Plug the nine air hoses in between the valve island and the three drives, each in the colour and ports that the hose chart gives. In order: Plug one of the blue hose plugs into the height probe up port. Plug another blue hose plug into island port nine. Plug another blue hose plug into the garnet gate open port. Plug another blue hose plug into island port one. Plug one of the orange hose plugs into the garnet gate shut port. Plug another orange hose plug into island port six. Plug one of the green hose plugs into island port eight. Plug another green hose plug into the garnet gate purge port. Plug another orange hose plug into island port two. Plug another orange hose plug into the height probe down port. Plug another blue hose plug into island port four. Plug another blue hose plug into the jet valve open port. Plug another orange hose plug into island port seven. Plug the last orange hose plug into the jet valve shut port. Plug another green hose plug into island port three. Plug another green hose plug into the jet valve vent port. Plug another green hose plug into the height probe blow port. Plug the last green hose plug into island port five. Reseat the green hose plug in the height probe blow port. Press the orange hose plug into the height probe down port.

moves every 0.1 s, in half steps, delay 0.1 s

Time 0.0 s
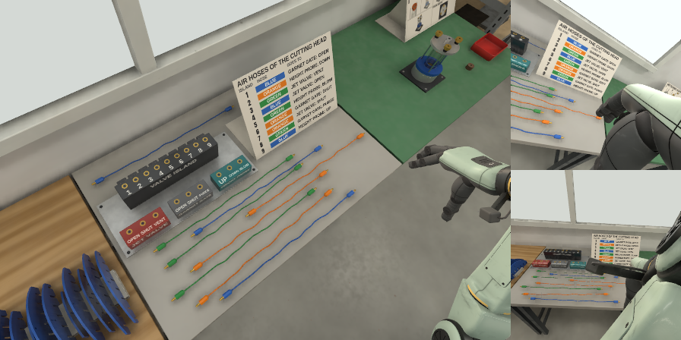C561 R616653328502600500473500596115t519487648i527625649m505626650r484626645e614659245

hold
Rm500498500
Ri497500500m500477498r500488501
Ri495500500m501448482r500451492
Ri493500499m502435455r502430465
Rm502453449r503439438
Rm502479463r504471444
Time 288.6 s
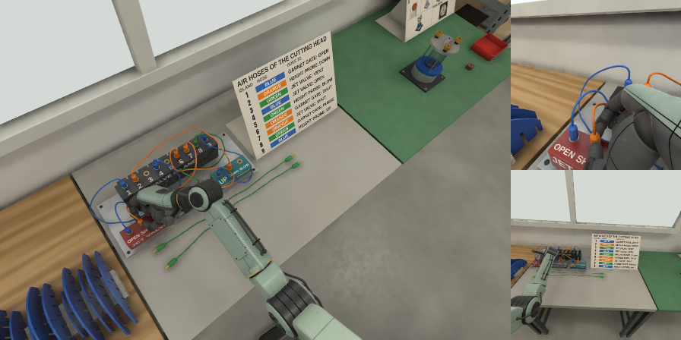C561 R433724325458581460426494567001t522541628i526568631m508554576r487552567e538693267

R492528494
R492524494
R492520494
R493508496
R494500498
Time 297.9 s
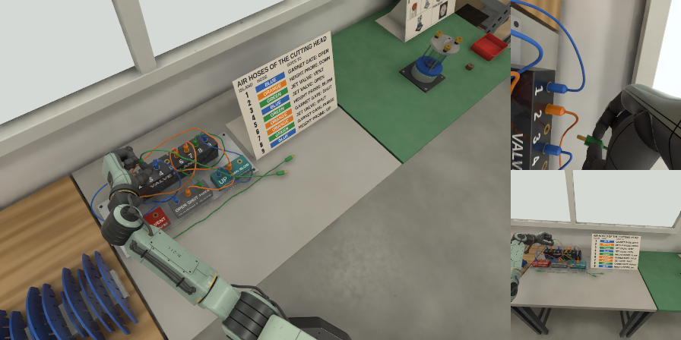C561 R435695364537548580412490547001t523540629i525566631m508554576r487552568e513678259

R498546499506498499500
R500528500t500507497i501492494
Rt500506498i501494498m500500499
R502502501500498500500t500505498i501495498
Rm500499500
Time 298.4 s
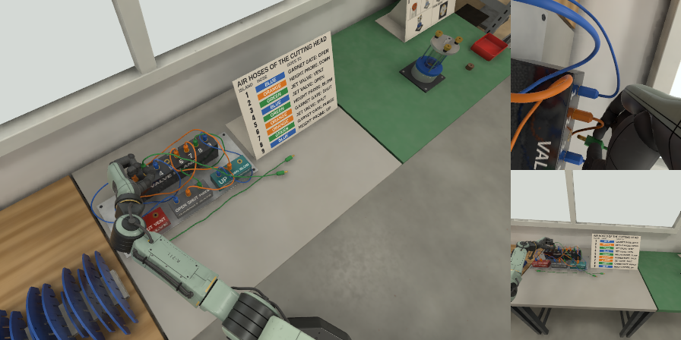C561 R434704365538541583411490545001t523540629i525566631m508554576r487552568e513678259

Rm500500501
R500502500t500506498i501494497
R498506499503500495500t500507497i501493496
R499508497509500490500
R498510496511500488500t500508497
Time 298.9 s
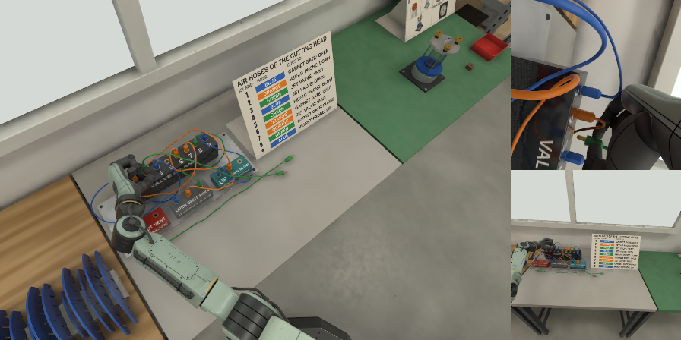C561 R434705365538539584411492544001t523540629i525566631m508554576r487552568e513679259

R498512499511500488500t500509496i501492495
R499512502t501510496i502490495
R500516500502500497500t501512495i502489494m500500499
R502518501t501513494i503488493
R503518502t501514493i503486492
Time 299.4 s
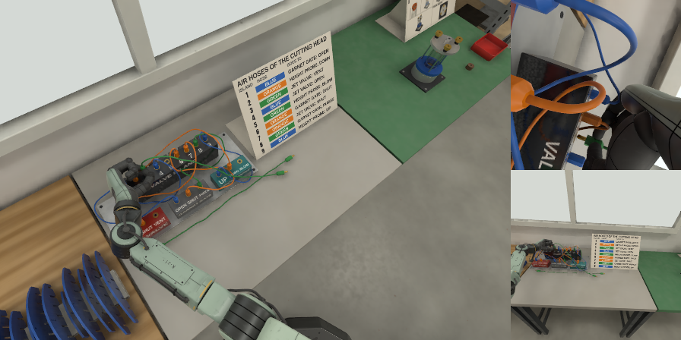C561 R433707364540531586410494544000t523541629i524567632m508554576r487552568e511677258

R505518503t501515493
R506522502i501485491
R505520503
hold
hold
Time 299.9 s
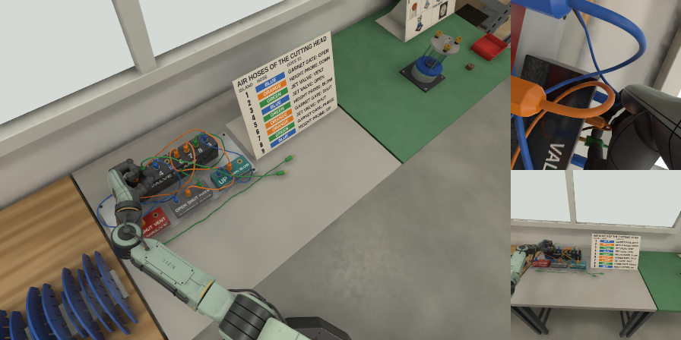C561 R433708364540531586410494544000t522541630i527567632m508554575r487552568e511677258

hold
hold
R509514501
R510512500
R510512499
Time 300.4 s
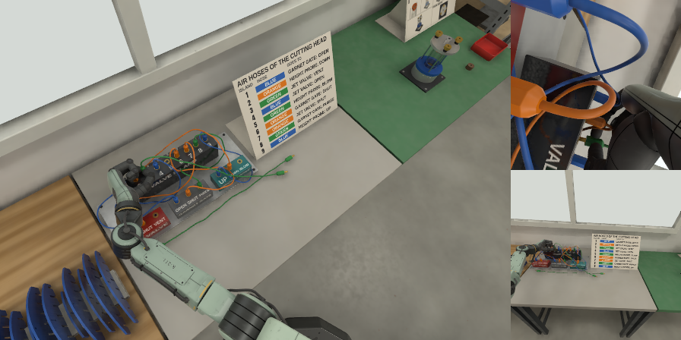C561 R433708364540531586410493544000t521541630i528567632m508554575r487552568e511677258

R510514500
R510518500
R510522500
hold
hold
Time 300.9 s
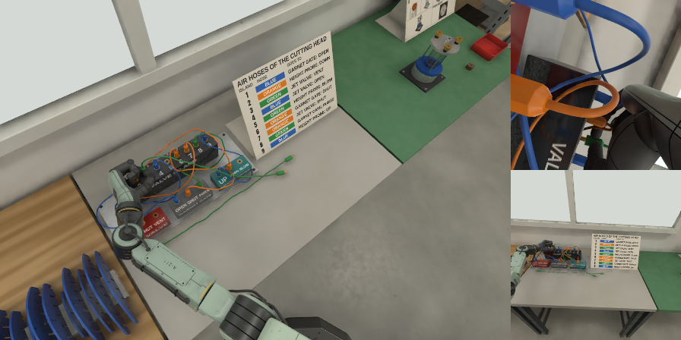C561 R434708364540531586410493544000t522542630i528567633m508554575r487552568e512678258

hold
R507516500t502513493m500500501r500500501
R507512500t502507496i499492494m500499506r500498505
R508504503t501499499i498503497m500501509r500497508
R508496506t501496499i498508498m500499511r500499507
R506486509t500495500i498509499m500499511r500499507
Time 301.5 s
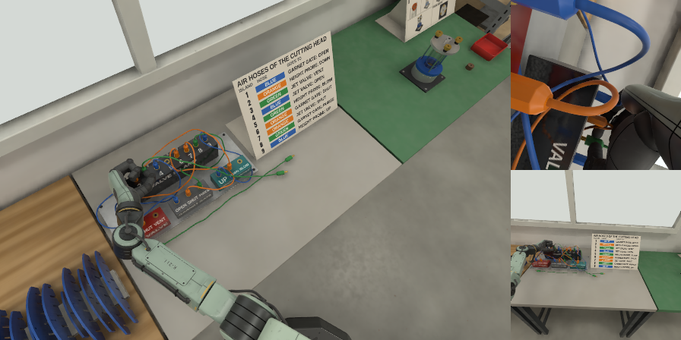C561 R434708364540532586410494544001t523541629i526569631m508554582r487549574e512678258

R507478512t500496500i497507500m500499509r500499505
R505474511t500499500i497504500m500500503
R502476508m500500499
R498484503i500499500
Ri500498500
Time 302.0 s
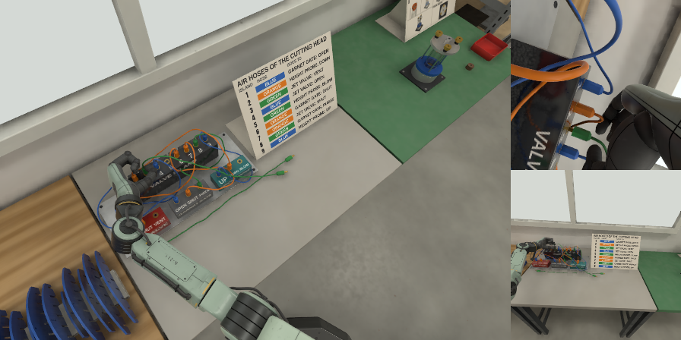C561 R435702366540531586410495544009t522537629i523578631m508553590r487548580e512678259

hold
Ri500498500
hold
R502502497t500503500i501495500
R503504495i501495500
Rt500503500i501495500
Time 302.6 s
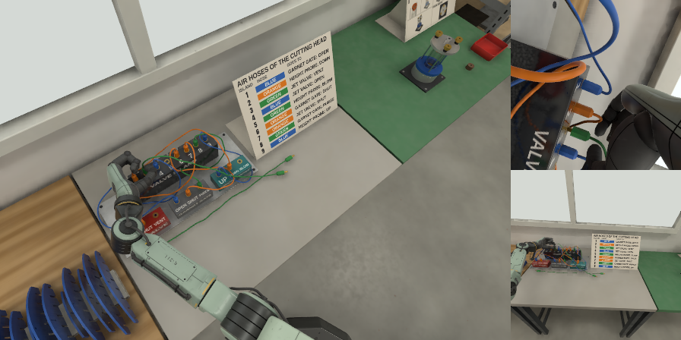C561 R435703366540531586410495544005t523539629i524573631m508552590r487548580e512678258

R500502500t499503500i500495500
R500502500t500503500i500497500
R500502500t500503500
R500502500t500499500
R500504500t501502498i501496498m500500499r500500499
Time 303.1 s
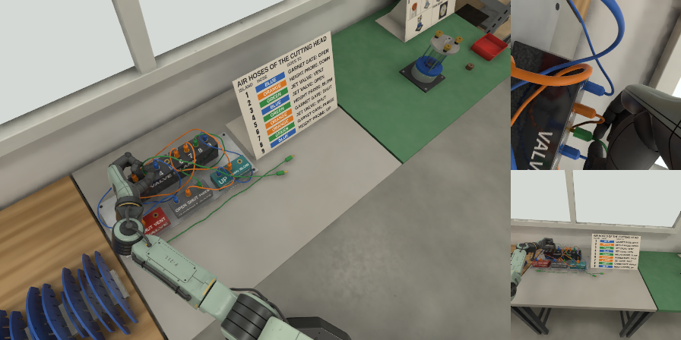C561 R435703366540531586410495544000t522543629i524568631m508552590r487548580e512678258

R500508500t500501500i500499500m499500500r500501500
R500512500t500502499i500499499
R502518501t500504498i500496498m500500498r500500498
R502522501t501507497i501493497m500500496r500500496
R502524501i501493497
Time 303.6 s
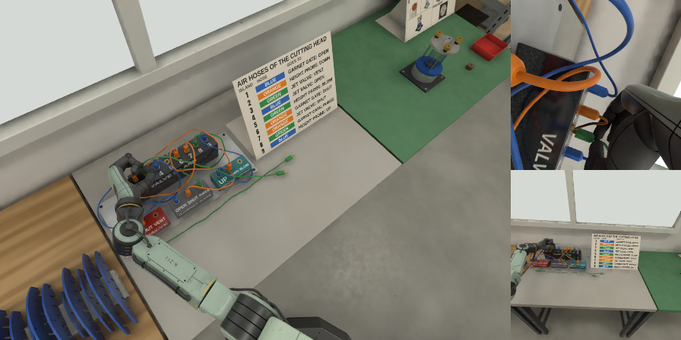C561 R435705366540530586410494544000t522544628i525567630m508552588r487549578e512678258

R502524501t502507498m500500496r500500496
R502524501m500500496r500500497
R502516501t502505498r500500497
R503506499t502504498i501495498m500500496r500501497
R501498498t502503499m500500496r500501497
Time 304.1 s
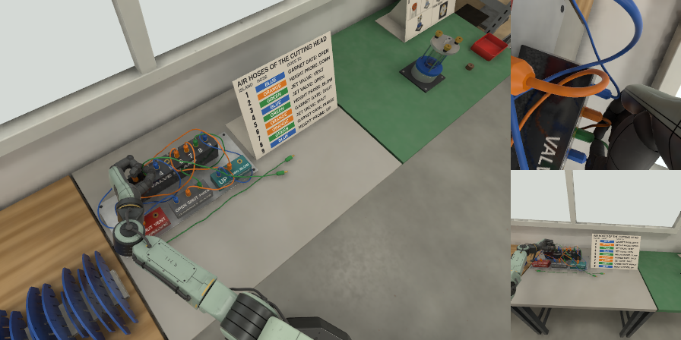C561 R435706366540531586410494544000t521545628i525566630m508552582r487549573e512677259

R501498498i500497499r500501497
R501498498t501502499m500501497r500501498
Rm500501499
Rt500501500i500499500m500500502r500500502
hold
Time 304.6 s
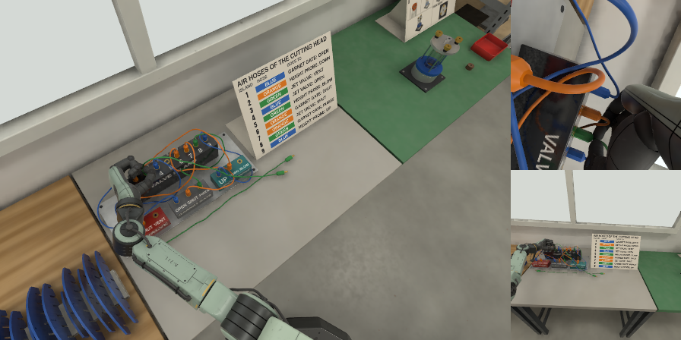C561 R435705366540531586410495544000t523545628i525565630m508553578r487550569e512678258

R500496500t500498500i500502500m500499504r500499504
R499492497t500493501i499508500m500500506r500499506
R495478489t500491501i499512500m500500505r500499508
R490460479t500492500r500499506
R490438476500504500500m500500503
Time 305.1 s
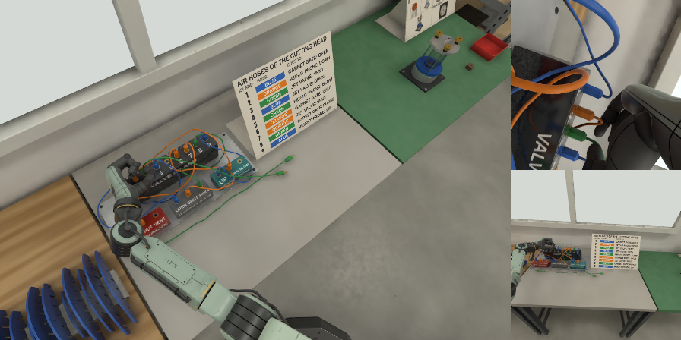C561 R434701363540531586410495544009t522536629i524576631m508552585r487549579e512679257

R493422474499506502500m500500504
R512424472499506502500m500500504
R536434469497508501500
R552438463497510501500
R562438455499510502500
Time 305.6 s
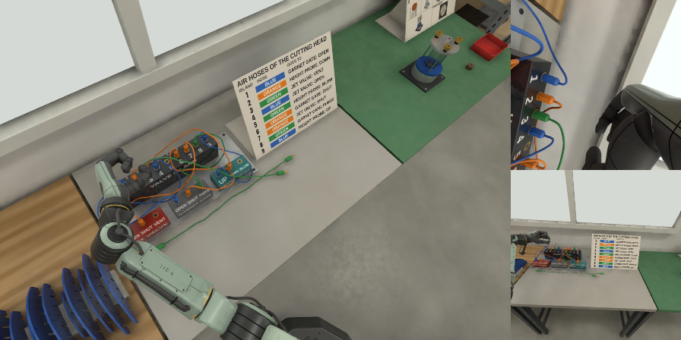C561 R440681354545533583413494549011t522535629i524578631m508552590r487548580e513683253

R570444450498512503500
R573450448498514503500
R578456449499516502500
R581468451496516502500
R586480454496516502500
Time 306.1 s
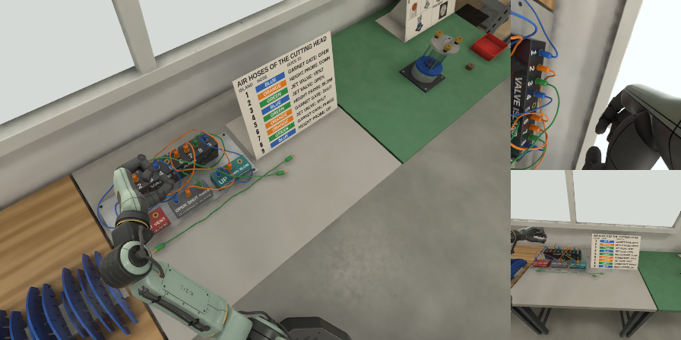C561 R458669341551536578418492557011t523535629i524578631m508552590r487548580e519690248

R590492457496518502500
R593504459496518502500
R596516466496518502500
R599524482496518502500
R600530505498518503500
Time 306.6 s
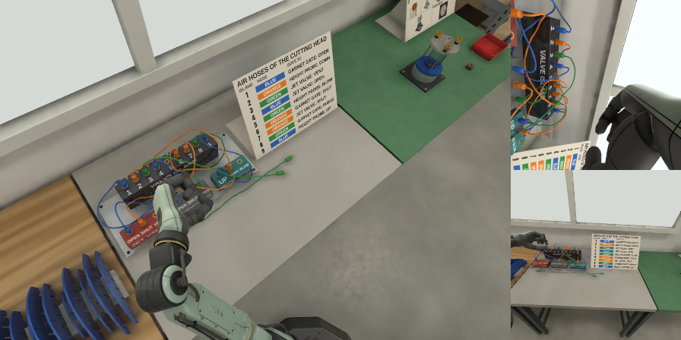C561 R484669330559541570426492567011t523535629i524578631m508552590r487548580e529700242

R597536524497518505500
R590538539495518504500
R583540549496516502500
R576542556498514503500
R573544559497514505500
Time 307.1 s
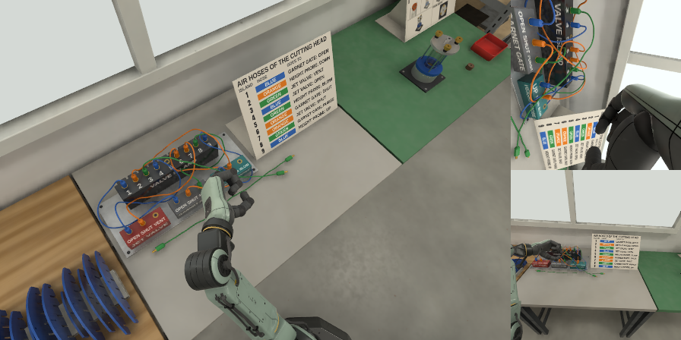C561 R511681340567546558439491578011t523535629i524578631m508552590r487548580e544707244

R571542563497514505500
R568546563497514505500
R563550564498512503500
R560554562498510503500
R558560561497510505500
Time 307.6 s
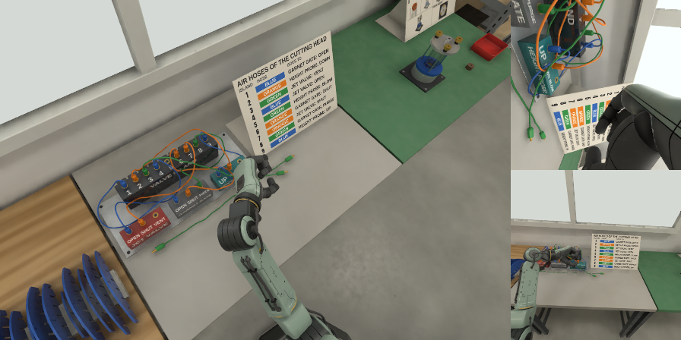C561 R528693356572550548449492585011t523535629i524578631m508552590r487548580e551708249

R551566561499510504500
R541572564499508504500
R535576560498508503500
R530578552498506503500
R522574539499504504500
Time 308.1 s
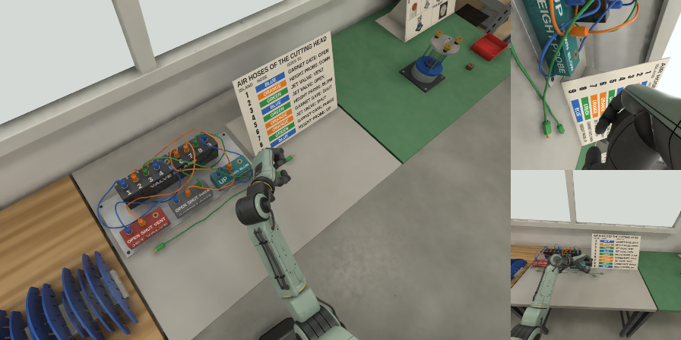C561 R541712372574554539458493590011t523535629i524578631m508552590r487548580e556708254

R514568526501504503500
R506560516
R498550506502500501500
R496536499
hold
